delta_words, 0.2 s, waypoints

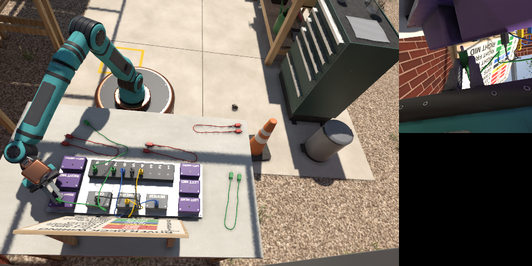R -400 965 260, 68 27 -68, 71 -1 71, 13. Camera 1889, 12 85 52, 99 -14 0

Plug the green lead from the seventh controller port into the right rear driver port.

R down 7 away 1 tipaway 0 close 12
